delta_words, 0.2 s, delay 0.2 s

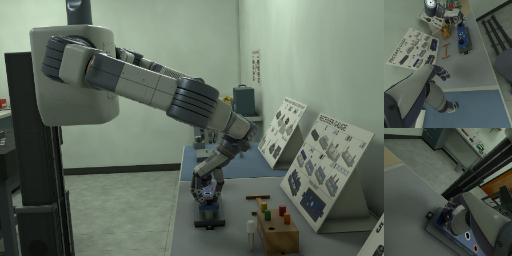R 29 398 1134, 0 100 -1, -99 0 -11, 18, tips 7 30 123, 25 61 125, 7 66 125, -10 40 59, -21 39 54. L 47 312 1612, 0 100 0, -41 0 91, 68, tips 15 -5 124, 23 -88 125, 6 -88 125, -10 -40 65, -22 -39 59. Base. Camera 475, -1 16 99, 100 5 0

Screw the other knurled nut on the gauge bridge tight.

R left 1 up 1 away 1 cw 48 close 17t515529489i497489496m499483493r500501498l500501499 L left 1 away 1 close 1t500500500i500500500m500500500r500500500l500500499 B500500500
